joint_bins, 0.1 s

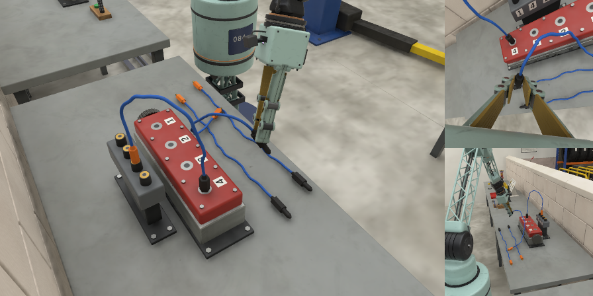R joints 23 39 104 -41 21 128, 818 -413 214, 25 -35 -90, -86 34 -37, 24. Torso joints 155. Camera 1327 -846 798, -61 38 -70, 53 85 0

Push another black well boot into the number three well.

128 128 131 110 133 134 0 128
